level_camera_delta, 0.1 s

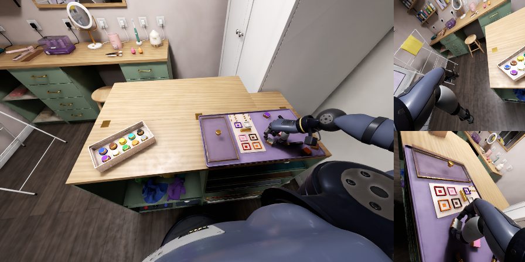R 337 506 350, 0 100 0, -75 0 66, 13, tips 15 26 124, 15 64 126, 6 44 69, -10 40 61, -21 40 55. L -514 224 73, 0 100 0, 60 0 -80, 96, tips 15 12 123, 21 -106 124, 4 -106 125, -13 -107 122, -28 -104 102. Camera 534, 0 78 62, 100 0 0

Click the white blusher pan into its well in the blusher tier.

R500482500500498500487t501512497i502489497m500500497r500500498l500500498 L500500500
